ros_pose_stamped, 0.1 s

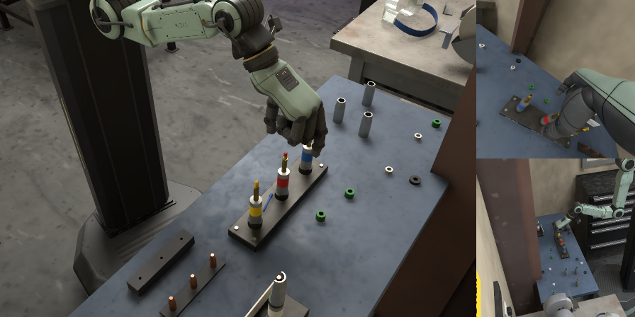R 526 139 161, 0 0 -100, 97 23 0, 56, tips 20 5 149, 20 109 150, 8 52 90, -14 48 80. Base. Camera 1004 -349 767, -57 42 -70, 60 80 0
pose: {position: {x: 0.5264, y: 0.1389, z: 0.1605}, orientation: {x: -0.619, y: -0.785, z: -0.001, w: 0.001}}
gripper: {position: 0.0565}
thumb: {thumb_x: 0.0197, thumb_y: 0.0053, thumb_z: 0.1488}
index: {index_x: 0.0195, index_y: 0.1095, index_z: 0.1501}
middle: {middle_x: 0.0080, middle_y: 0.0523, middle_z: 0.0896}
ring: {ring_x: -0.0136, ring_y: 0.0480, ring_z: 0.0795}
base: {forward: 0.0000, left: 0.0000, turn_left: 0.000}

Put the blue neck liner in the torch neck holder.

pose: {position: {x: 0.5335, y: 0.1049, z: 0.1275}, orientation: {x: -0.626, y: -0.780, z: -0.001, w: 0.001}}
gripper: {position: 0.0433}
thumb: {thumb_x: 0.0197, thumb_y: 0.0153, thumb_z: 0.1408}
index: {index_x: 0.0195, index_y: 0.0995, index_z: 0.1461}
middle: {middle_x: 0.0080, middle_y: 0.0523, middle_z: 0.0897}
ring: {ring_x: -0.0137, ring_y: 0.0480, ring_z: 0.0796}
